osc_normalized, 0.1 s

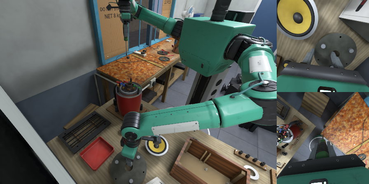R 499 -295 402, 0 0 -100, -26 -97 0, 29. L 720 278 47, 0 0 -100, 71 70 0, 59. Base. Camera 837 516 602, -39 -69 -61, -88 46 4

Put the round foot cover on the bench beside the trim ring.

[0.000, 0.000, 0.000, 0.000, 0.000, 0.000, 1.00, 0.000, 0.000, -0.006, 0.000, 0.000, 0.000, 0.11, 0.000, 0.000, 0.000]
